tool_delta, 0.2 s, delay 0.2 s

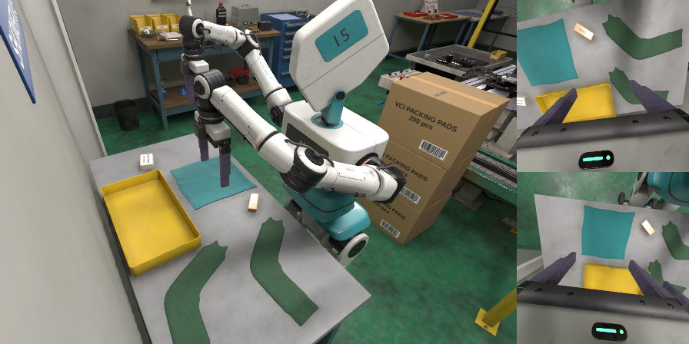R -193 463 961, 0 100 0, 53 0 -85, 128. L -101 523 665, 0 100 0, 53 0 -85, 128. Base. Camera 1636, 4 62 78, 100 -6 0

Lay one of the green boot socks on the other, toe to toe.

R548473574498502519459 L481530516501501467460 B500500500
